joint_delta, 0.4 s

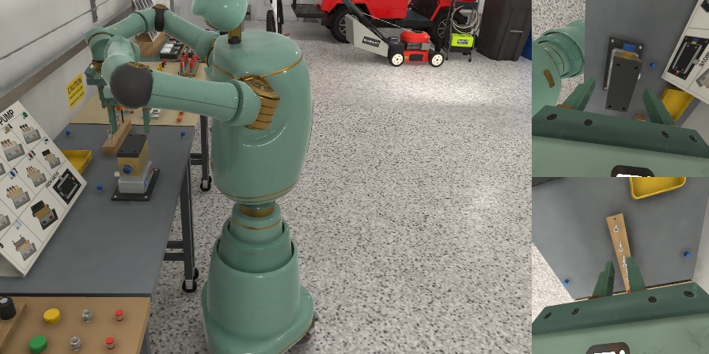R joints 126 54 -116 110 -106 98 -55, 465 -269 1013, 0 0 -100, 98 -22 0, 22. L joints 117 23 -93 114 -106 106 -47, 388 49 1055, 0 0 -100, 97 -24 0, 79. Torso joints 296. Base. Camera 331 1276 1567, -24 -84 -49, -97 25 4

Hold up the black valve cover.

L456443481471469466553500 B500500500
